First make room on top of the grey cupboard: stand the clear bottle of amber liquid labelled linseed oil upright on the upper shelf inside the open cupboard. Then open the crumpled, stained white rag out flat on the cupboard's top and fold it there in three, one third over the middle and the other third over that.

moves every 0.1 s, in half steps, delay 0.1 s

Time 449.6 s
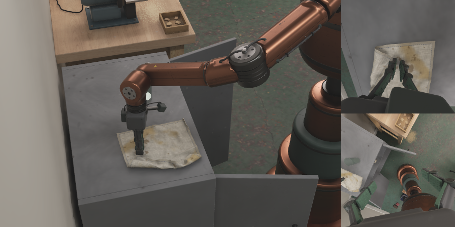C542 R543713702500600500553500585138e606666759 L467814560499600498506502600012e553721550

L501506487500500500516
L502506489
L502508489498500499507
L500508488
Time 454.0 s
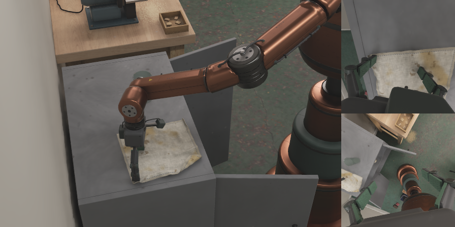C542 R543713702500600500553500585138e606666759 L466817545500600499506501600128e552723552

L501458503499500502490
L508452505497494501485
L515454510498486499475
L526458514500480500500
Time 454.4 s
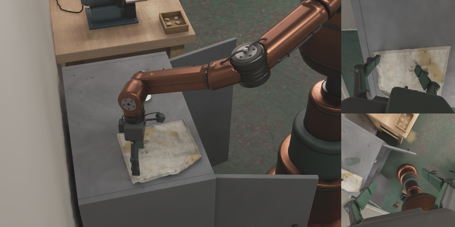C542 R543713702500600500553500585138e606666759 L467810546499600497503503600104e554718547

L535462522501476498479
L547468527501476498500
L552472530501476498477
L552480530500478500500
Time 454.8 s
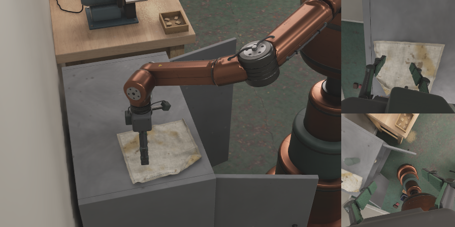C542 R543713702500600500553500585138e606666759 L474804550500600497488503599076e560711540

L551488528500478500477
L547496527501476498500
L544500523501476498477
L542502524501476498500
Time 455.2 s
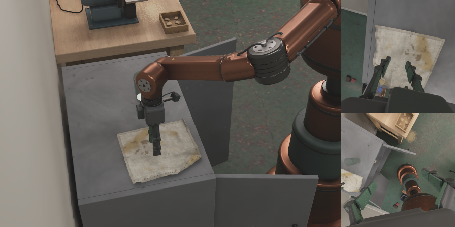C542 R543713702500600500553500585138e606666759 L483803555500600497474503597047e564706535

L544504523501476498477
L543502522501476498500
L543504522503476499480
L542504520500476500500
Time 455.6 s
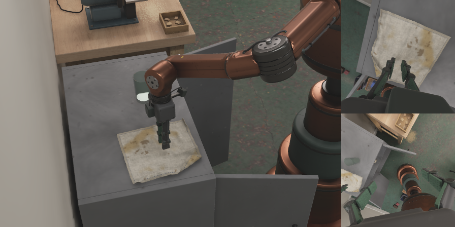C542 R543713702500600500553500585138e606666759 L491804559501600498458502591012e567702532

L541506517500476500500e511474490
L537510516500476500500
L534512514500476500500
L533514516503478499500
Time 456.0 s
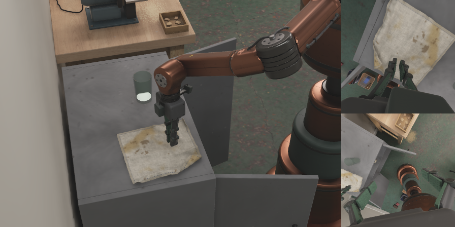C542 R543713702500600500553500585138e606665759 L496805562501600497447503585012e569698530

L532518513501480498500
L525526509500486500500
L520534506
L512534503
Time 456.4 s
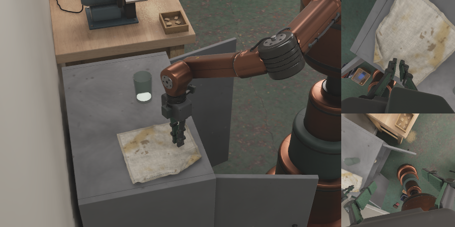C542 R543713702500600500553500585138e606666759 L501810563501600497439503579012e570699529

L508526503
L503516502
hold
hold
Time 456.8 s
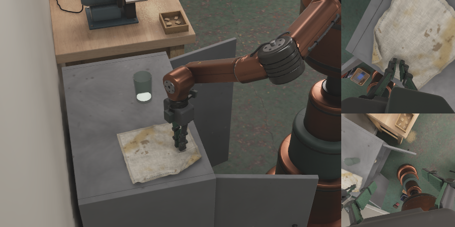C542 R543713702500600500553500585138e606666759 L502814564501600498439503579012e570702530

L500498500
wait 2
L500500500
L502504501
L502506501
L502506501
